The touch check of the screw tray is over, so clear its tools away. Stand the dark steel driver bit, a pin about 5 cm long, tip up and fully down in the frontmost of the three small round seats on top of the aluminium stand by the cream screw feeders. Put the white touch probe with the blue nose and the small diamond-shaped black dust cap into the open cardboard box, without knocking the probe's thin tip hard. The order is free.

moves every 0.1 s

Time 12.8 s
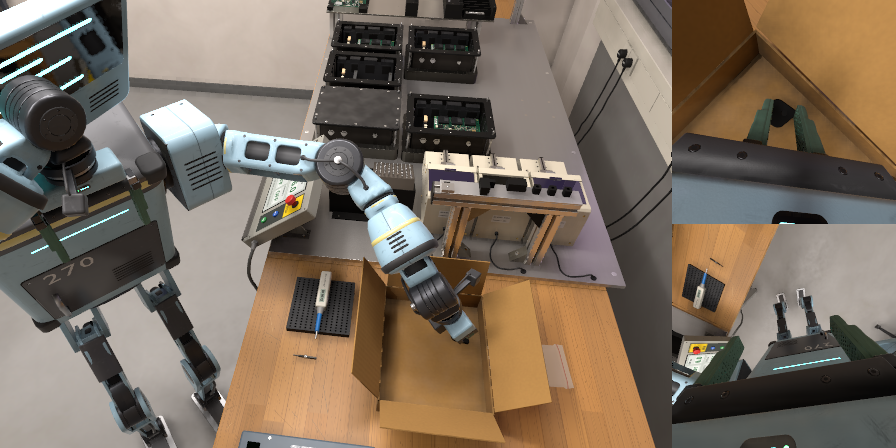C547 R415637372500600500421500439110e365618325 L572736397547586521542499409028e503659442

L467463505493488506504
L461465504492487506500e500478531
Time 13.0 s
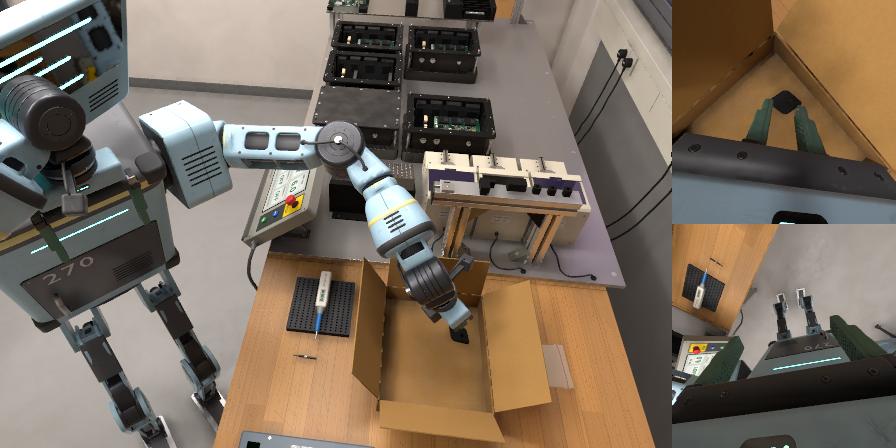C547 R415637372500600500421500439110e365618325 L565728398542589520550496414032e503652449

L458466503492487507505e499484532
L456468504492487507500
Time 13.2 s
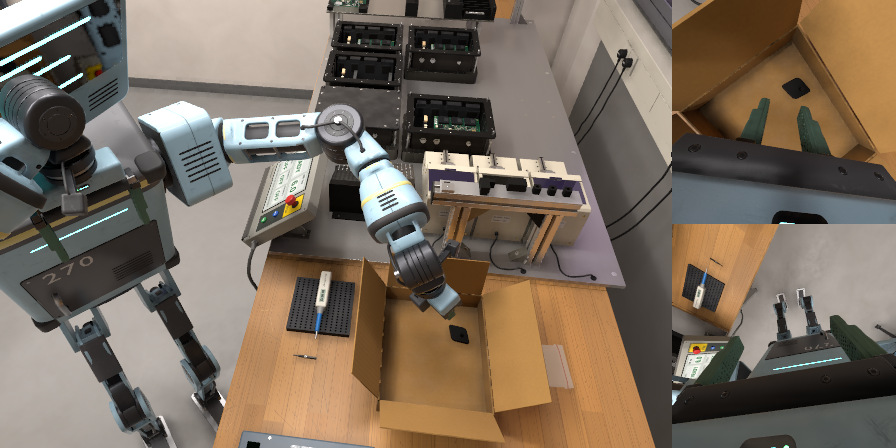C547 R415637372500600500421500439110e365618325 L556720398536592518559493419037e503648456

L455471505492486507504
L453472504492486507500
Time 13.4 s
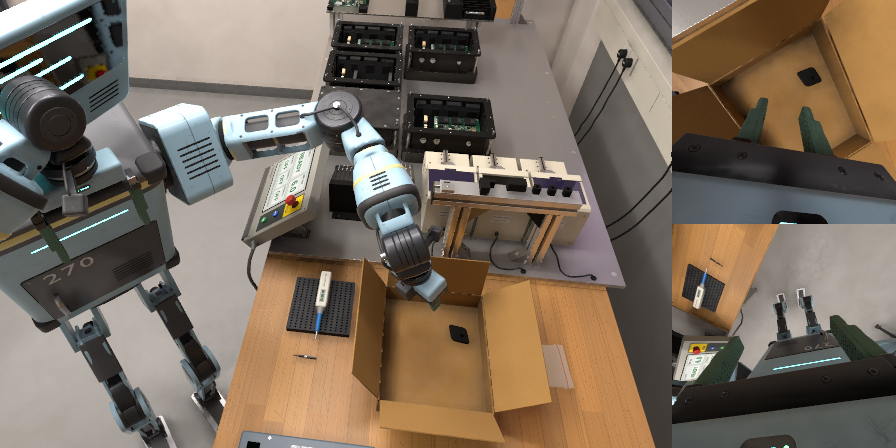C547 R415637372500600500421500439110e365618325 L548715399531594516565492424041e503646462

L452475505492486507505
L451478507492486507500
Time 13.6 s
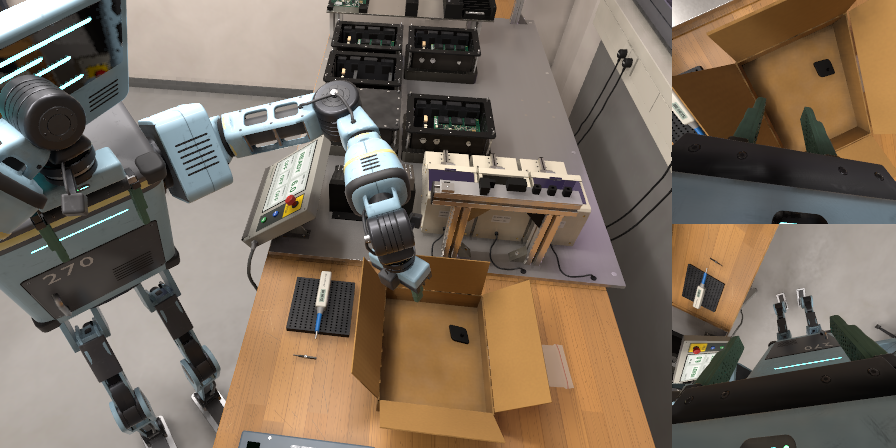C547 R415637372500600500421500439110e365618325 L535708401524596512575490434046e502644468

L449481509492487507504
L448488511492487507500e495506530
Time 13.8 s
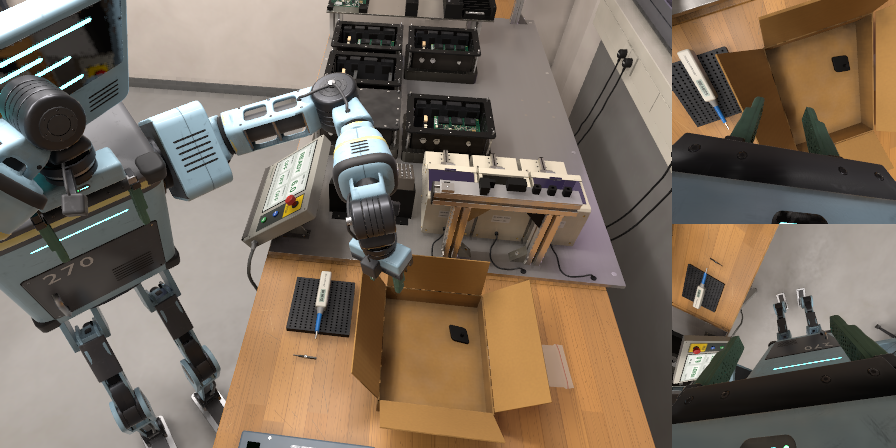C547 R415637372500600500421500439110e365618325 L524703403518598508581490442050e501643474

L448495514492486507500e495512530
L451505517492486507500e494518532
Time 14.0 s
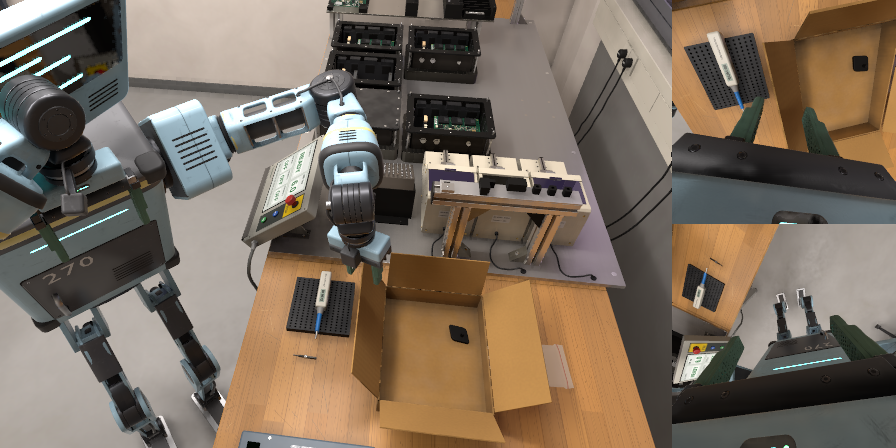C547 R415637373500600500421500439110e365618325 L513702406513599503587490452050e499646481

L455516520492486508500
L464528523492486508500
